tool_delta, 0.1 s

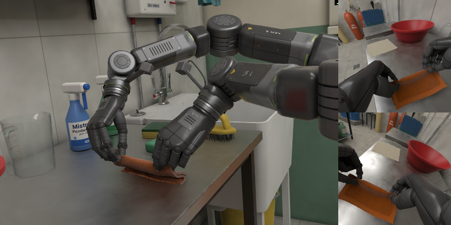R -138 244 739, 21 97 -15, -62 2 -78, 0, tips 17 42 123, 22 57 125, 4 56 125, -12 52 122, -28 54 109. L -37 250 663, -39 87 31, 63 0 78, 0, tips 16 -39 123, 16 -56 124, 6 -45 63, -10 -43 56, -22 -42 51. Camera 301, -2 21 98, 100 10 0

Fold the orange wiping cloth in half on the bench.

R496522517508500502500t500511496i499491497m500498499r500499500l500499500 L491478515498500499500t501487495i502513495m500501501r500500500l501501500
